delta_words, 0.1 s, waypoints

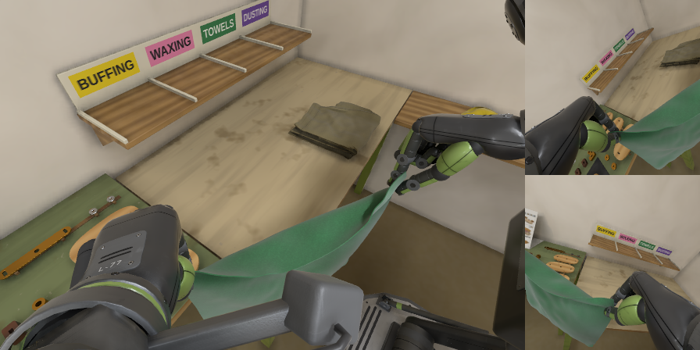R 193 273 241, -35 94 -5, -58 -17 79, 0, tips 15 39 125, 17 51 125, 6 45 63, -10 43 56, -22 42 51. L -84 271 114, 1 98 19, 36 18 -92, 0, tips 14 -37 125, 17 -49 125, 6 -45 63, -10 -43 56, -22 -42 51. Base. Camera 664, 0 73 68, 100 0 0

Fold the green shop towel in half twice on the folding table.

R left 1 down 1 tipaway 0t501516494i502487495m500500500r500500500l500500500 L right 0t502483494i502512495m500500501r499500499l500500500 B501500500
